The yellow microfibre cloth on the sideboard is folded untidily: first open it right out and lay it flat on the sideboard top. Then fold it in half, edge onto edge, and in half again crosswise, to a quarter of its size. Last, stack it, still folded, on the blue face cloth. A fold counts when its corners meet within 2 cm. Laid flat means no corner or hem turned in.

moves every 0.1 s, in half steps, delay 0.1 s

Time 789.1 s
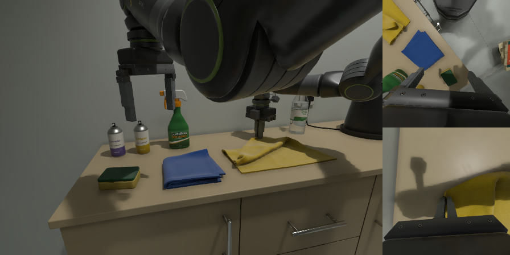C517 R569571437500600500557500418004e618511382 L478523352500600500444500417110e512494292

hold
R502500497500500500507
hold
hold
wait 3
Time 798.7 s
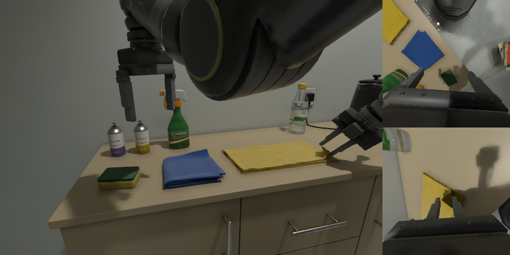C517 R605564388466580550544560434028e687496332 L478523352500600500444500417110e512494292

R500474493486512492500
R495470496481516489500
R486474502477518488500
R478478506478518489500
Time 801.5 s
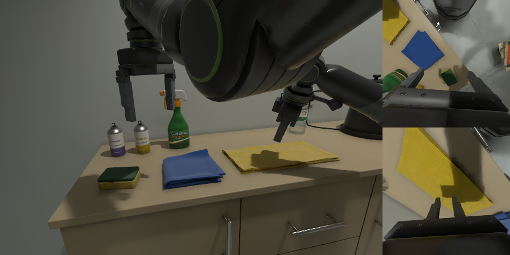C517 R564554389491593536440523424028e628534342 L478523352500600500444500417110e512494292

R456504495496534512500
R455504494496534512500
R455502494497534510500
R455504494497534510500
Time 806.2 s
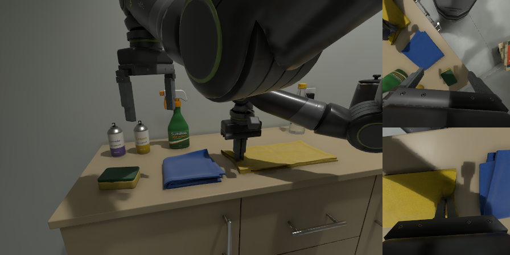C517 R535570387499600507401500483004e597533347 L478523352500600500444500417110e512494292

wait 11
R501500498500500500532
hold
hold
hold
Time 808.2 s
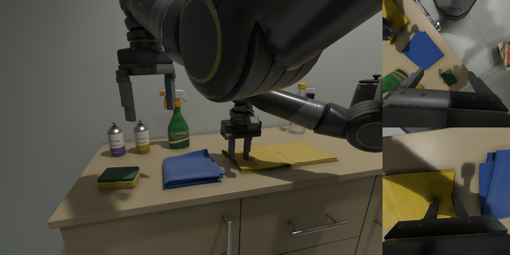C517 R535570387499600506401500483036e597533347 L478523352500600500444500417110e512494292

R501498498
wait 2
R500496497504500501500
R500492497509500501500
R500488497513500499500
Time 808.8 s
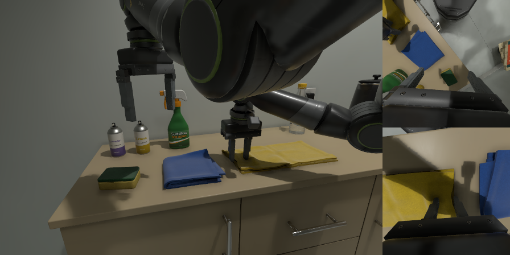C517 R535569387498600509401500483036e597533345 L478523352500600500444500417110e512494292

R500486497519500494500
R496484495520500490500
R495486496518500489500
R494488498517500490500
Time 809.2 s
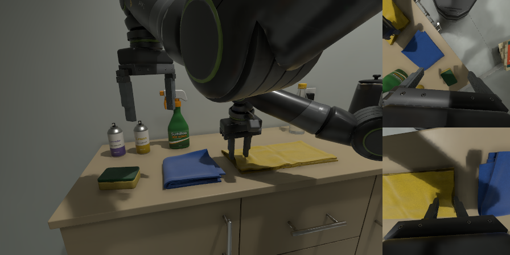C517 R534567387504597523402508483036e593534338 L478523352500600500444500417110e512494292

R497492498513500492500
R498494496509500494500
R500496497
hold
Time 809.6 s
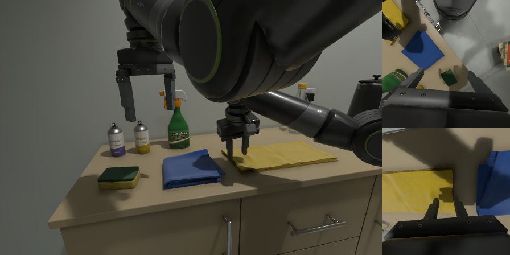C517 R534566387508595530402513484036e590534334 L478523352500600500444500417110e512494292

hold
hold
R500506497494502498500
R500512497491502496500
R498516499489502495500
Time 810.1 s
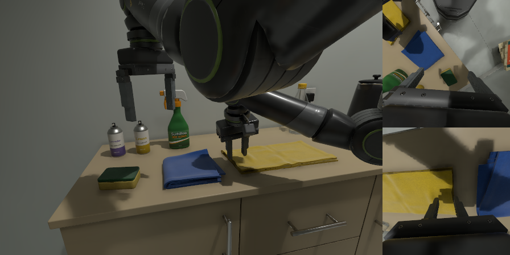C517 R534567387510596526402515485036e589534336 L478523352500600500444500417110e512494292

R497518498486502495500
R498514496488500496500
R498510496491500496500
hold
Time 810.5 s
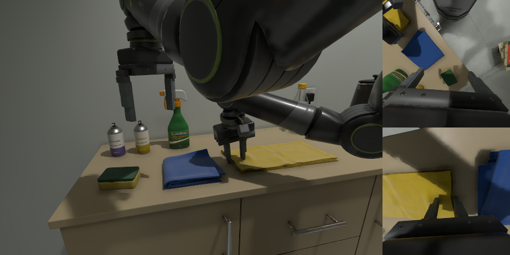C517 R533570387514597518403517484036e587532341 L478523352500600500444500417110e512494292

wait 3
R502504497500500500497
R502502497
R504502498
hold
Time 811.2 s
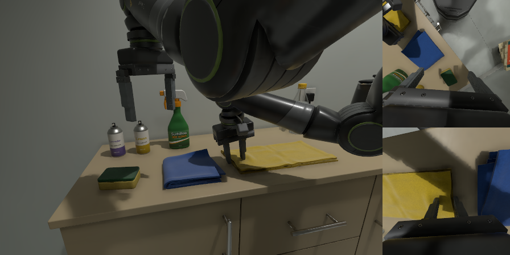C517 R533570387514598517403517484036e587532341 L478523352500600500444500417110e512494292

R507500498500500500497
hold
R506500499500500500497
hold
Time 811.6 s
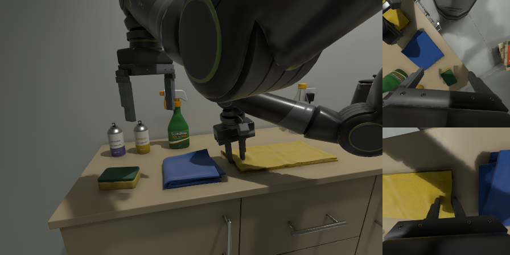C517 R534570387514598516403517484027e588532342 L478523352500600500444500417110e512494292

R504500498501500498497
R505500496
R504498498500500500497
R504498498
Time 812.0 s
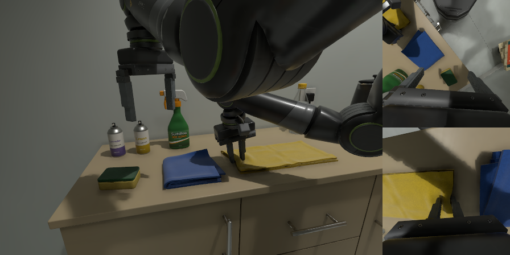C517 R534571387515598517403517484021e588533341 L478523352500600500444500417110e512494292

R504498498500500500497
R504498498
R504498498500500500497
hold
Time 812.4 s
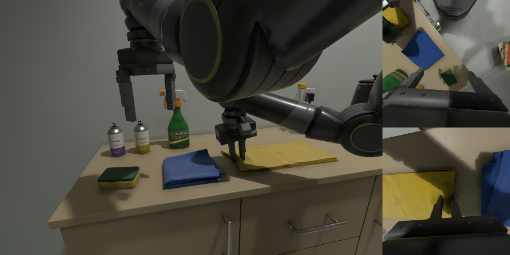C517 R535570387514598516403517484015e589533342 L478523352500600500444500417110e512494292

R501498498500500500497
hold
R501498498502500501497
hold
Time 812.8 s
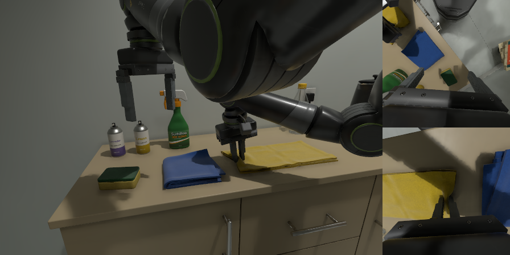C517 R535570387514598516403517484009e589533342 L478523352500600500444500417110e512494292

R500500497500500500497
hold
hold
R504492498501500506500
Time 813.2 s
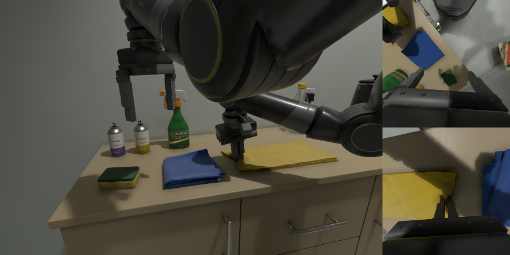C517 R535570387514598516403517484006e589533342 L478523352500600500444500417110e512494292

R507486498498500513500
R510480500496498519500
R512474501497498525500
R513472499496498529507
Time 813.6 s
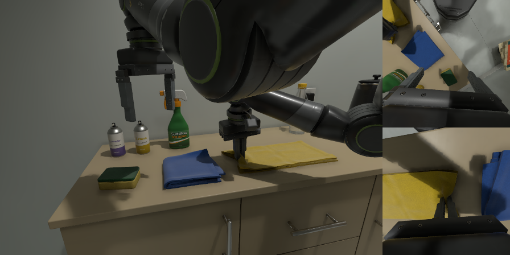C517 R537567388503599515402506483006e597534344 L478523352500600500444500417110e512494292

R513474499496498526500
R508478499496498519500
R506484499498500513500
R504492498500500507500
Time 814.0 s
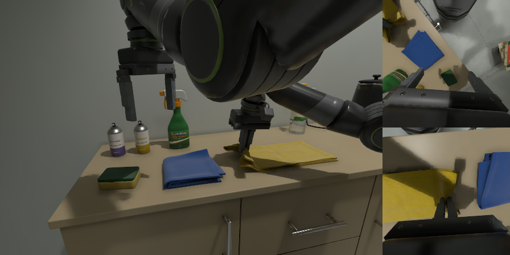C517 R539562388486598512402488482006e608534348 L479523352500600500444500417110e512494292

hold
hold
R500498497500500500500
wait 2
R501498498
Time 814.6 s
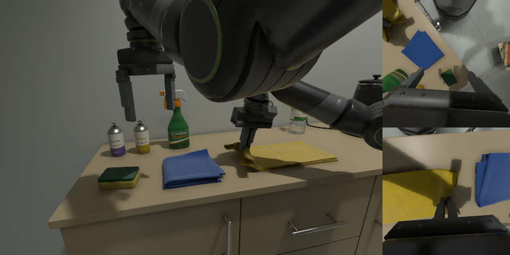C517 R539562388484598511403486482006e608534348 L478523352500600500444500417110e512494292

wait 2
R514488501498500506500
R530474502495500514500
R550464506493498520500
R565458510491496526500
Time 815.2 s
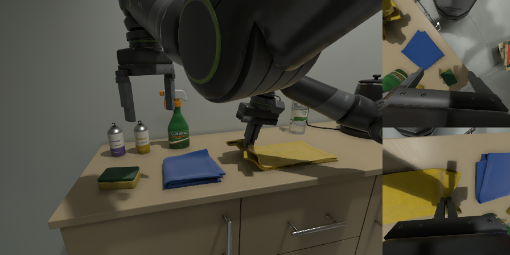C517 R545557389475597508404477482006e621531355 L478523352500600500444500417110e512494292

R573458511490496530500
R581464512489498532500
R586476511488498533500
R587488509488496533500
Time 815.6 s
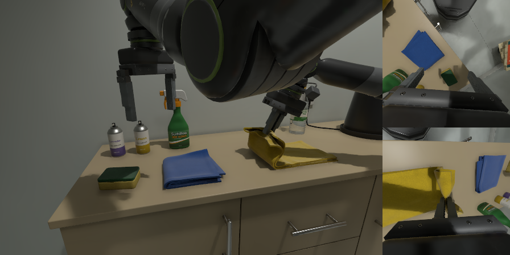C517 R563550392454589500413455482005e657508368 L479523352500600500444500417110e512494292

R587504509488496533500
R585516512488498533500
R584530514489498532500
R581538514492498531500
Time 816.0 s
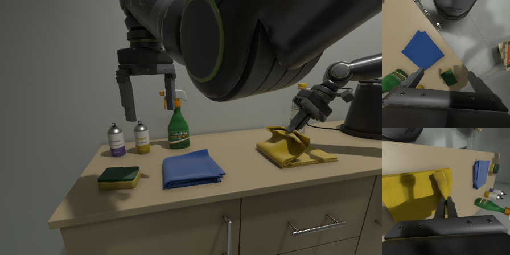C517 R582554395434575491427434486005e677485367 L478523352500600500444500417110e512494292

R575538513493500530500
R565532510493500527500
R548524505495498521500 L501498496
R533516502497498515500
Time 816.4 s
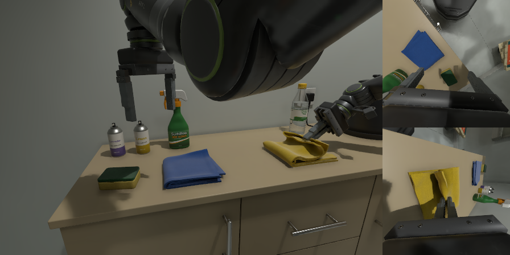C517 R596562398421560487441420489005e681487360 L479523352500600500444500417110e512494292

R517506500
hold
R500498497500500500500
hold
hold
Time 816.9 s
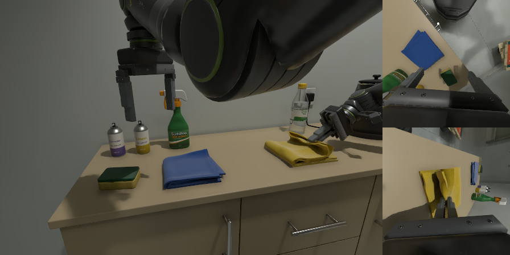C517 R598563399419557486443418490005e681489359 L478523352500600500444500417110e512494292

hold
R504500498499500504500
R508504499499500509500
R510506497499500512500
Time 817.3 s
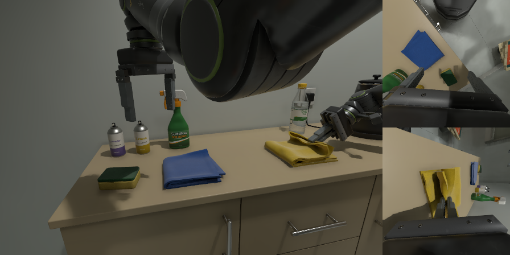C517 R599564399418555486446416491005e680490359 L478523352500600500444500417110e512494292

R508504499499500509500
hold
hold
hold
R501500496500500500521
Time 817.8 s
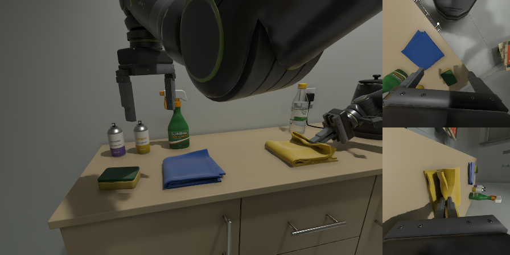C517 R600564399416551485449414491005e680492358 L478523352500600500444500417110e512494292

hold
R501498498
hold
hold
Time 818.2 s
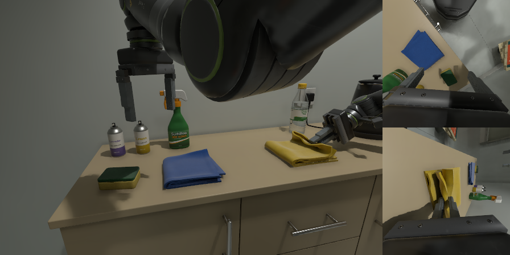C517 R600565399416551485449414491026e680492358 L478523352500600500444500417110e512494292

hold
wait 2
R504496498
R513492499
R524486500501500498500
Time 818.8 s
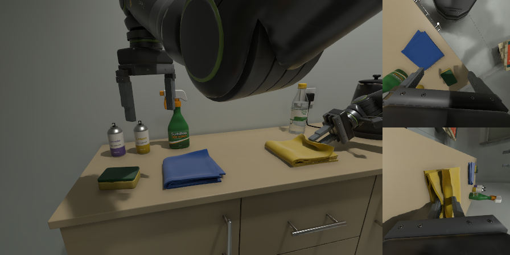C517 R601564399415551485449414491026e680491358 L478523352500600500444500417110e512494292

R529480501502500494500
R526476502502498487500
R516474502499498477500
R507476500500496470500
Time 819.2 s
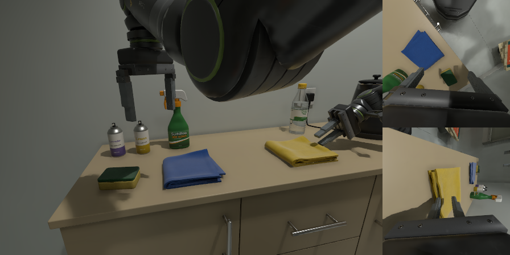C517 R607560400420558485443418490026e683480362 L478523352500600500444500417110e512494292

R500480497498494466500
R495484496496494465500
R494486495494494464500
R492486494494494464500
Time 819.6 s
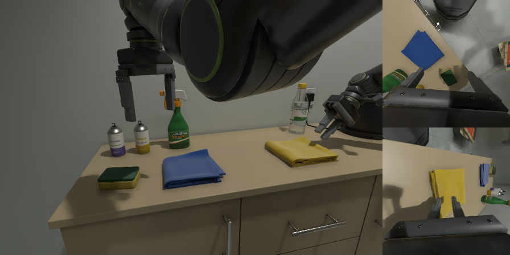C517 R606557400438576480424436489026e681469370 L478523352500600500444500417110e512494292

R491486496494494464500
R491486496494496464500
R491486496497496463500
R494488495496494465500
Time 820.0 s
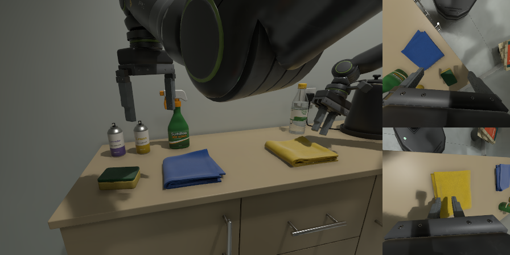C517 R604554399463589475410459488026e676469376 L478523352500600500444500417110e512495292

R494488495495494466500
R492488497495496469500
R494490495498496476500
R496492495499498484500
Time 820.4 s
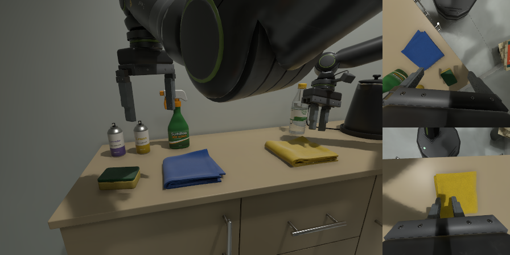C517 R602552399486595471403481485026e669480379 L478523352500600500444500417110e512495292

hold
hold
L502498497
hold
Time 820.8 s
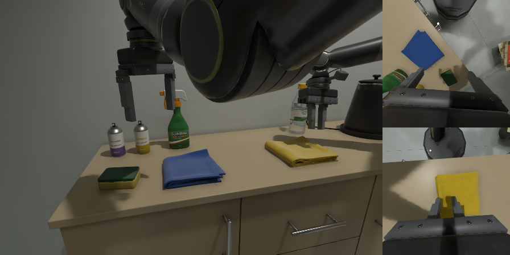C517 R602551399491595471402486485026e668481379 L478523352500600500444500417110e512495292

R501496498 L500496497
R501486498e494498501 L500486497e496484502
R501470498e494482501 L501470496e499468502
R501456496e494468501 L501456496e499456502
R501446496500500500500e498456503 L502448494e496450502
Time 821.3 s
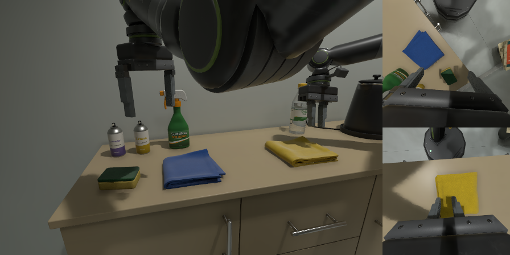C517 R602547399491595471402486485026e668475379 L478518352500600500444500417110e512489292

R502446497e496454505 L501446496e495450504
R502454497e496464502 L501456498e496454502
R501458498e496468499 L501460498e498456503
R501458498e496470499 L501460496e499456502
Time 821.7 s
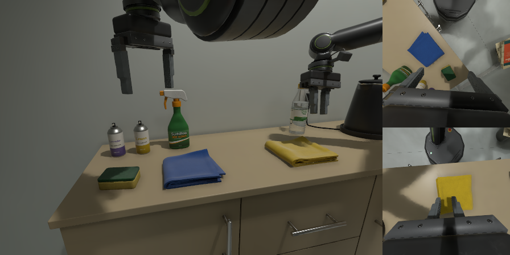C517 R602536399491595470402486485026e669464380 L478508352500600500444500417110e511480292

R501458496e496470499 L501458496e499454502
R501460496e496472499 L501460496e499454502
R502468497e494480495 L501466496e499458502
R501482498e494494495 L501482496e500470500
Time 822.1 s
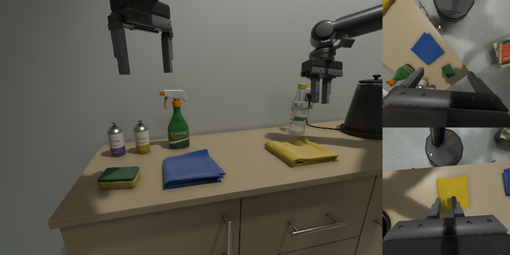C517 R602528399491595470402486485026e669456379 L478499352500600500444500417110e512471292

hold
hold
R500496497
hold
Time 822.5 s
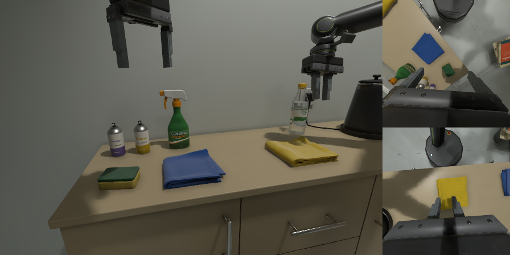C517 R602527399491595470402486485026e668456379 L478498352500600500444500417110e512470292

R501496496500500500520
R495504494504500498500 L495498494
R485516494506498495500 L485498489500498503500
R470532493509498491500 L467500481499494504500
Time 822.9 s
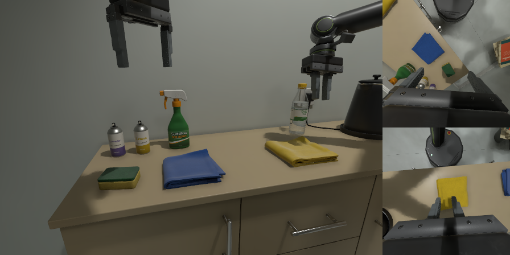C517 R601528399492596472402487484026e667461378 L477498351500600500444500417110e511470292

R457546491514500488500 L450502474499492504500
R447556488518498486500 L438500467500490507500
R442558488519498484500 L428498460500488510500
R442560488520498483500 L424498455500488510500
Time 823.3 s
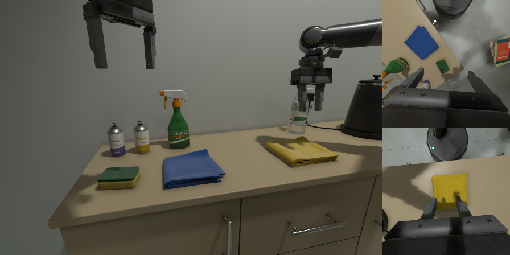C517 R591539397501598482402498482046e651486369 L466499346495600499450497414110e504470287

R443562486522498484500 L427496451497488510500
R448560487521498485500 L433496453497488510500
R453556490518498486500 L441494459499490509500
R461546492514498488500 L455494467500492507500
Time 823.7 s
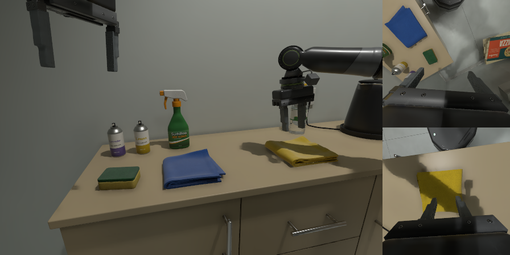C517 R578553395513599497402513482046e631503356 L449498336488599497458492409110e496470282

R471532492511500491500 L470494476499494504500
R485518494508500496500 L485496484500496503500
hold
hold
